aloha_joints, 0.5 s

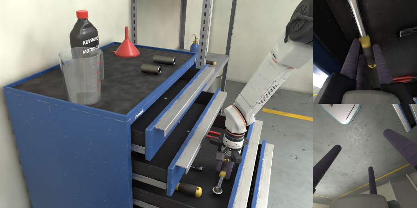R joints 135 16 81 101 99 106 -133, 430 70 1213, 0 0 -100, 0 100 0, 116. L joints 99 19 -18 75 36 -29 -44, 560 535 644, 0 5 -100, 5 100 5, 39. Torso joints 744. Camera -294 454 1329, 82 36 -45, 41 -91 2
[1.725, 0.334, -0.309, 1.316, 0.636, -0.499, -0.768, 0.34, 2.349, 0.280, 1.413, 1.758, 1.731, 1.844, -2.327, 1.00, 0.744]

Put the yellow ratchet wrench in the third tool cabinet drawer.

[1.708, 0.333, -0.304, 1.302, 0.636, -0.498, -0.762, 0.26, 2.349, 0.280, 1.413, 1.758, 1.731, 1.845, -2.327, 1.00, 0.744]
